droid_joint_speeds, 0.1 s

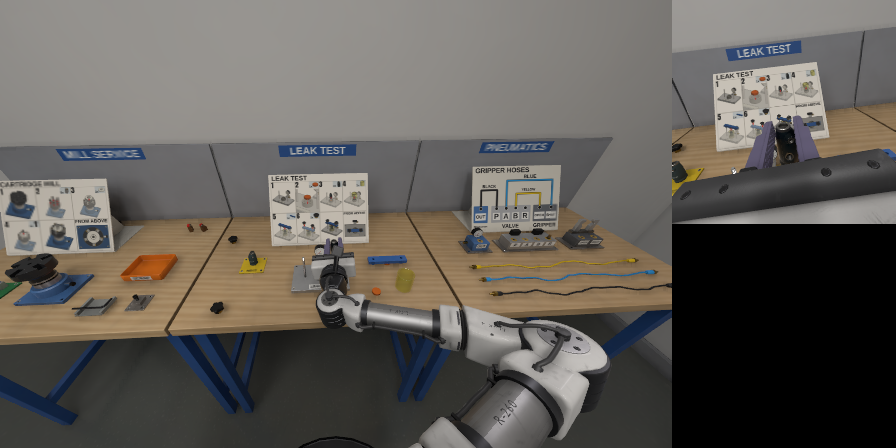R joints 67 89 -108 137 -17 -72 -85, 779 5 193, 100 0 0, 0 -99 12, 25. Torso joints 680. Base. Head 0 35. Camera 260 -1 619, 82 0 -57, 0 -100 0

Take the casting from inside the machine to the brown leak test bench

[0.01, 0.00, 0.00, 0.02, 0.00, -0.01, 0.00, 1.00, 0.000, 0.128, -0.085, 0.23, 0.00, 0.00]
